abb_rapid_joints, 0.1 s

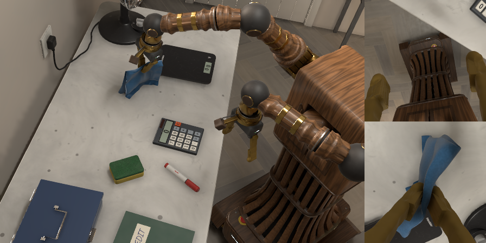R joints 140 1 -43 82 20 -59 -51, 474 -508 869, 3 -20 -98, 13 -97 20, 3. L joints 120 1 86 74 119 95 -106, 426 -62 920, 0 0 -100, 0 -100 0, 100. Torso joints 165. Camera 1096 444 1965, -42 -48 -77, -82 56 10
T_ROB_R: MoveAbsJ [139.9,1.4,-43.2,81.6,20.4,-58.7,-51.3], vmax, fine, tool0;
T_ROB_R: g_MoveTo 2.7;
T_ROB_L: MoveAbsJ [120.3,0.9,86.3,74.4,119.1,95.0,-106.2], vmax, fine, tool0;
T_ROB_L: g_MoveTo 100.0;
Set_torso [165.4];

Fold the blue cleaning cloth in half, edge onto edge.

T_ROB_R: MoveAbsJ [140.0,1.5,-43.2,81.6,20.4,-58.7,-51.3], vmax, fine, tool0;
T_ROB_R: g_MoveTo 0.0;
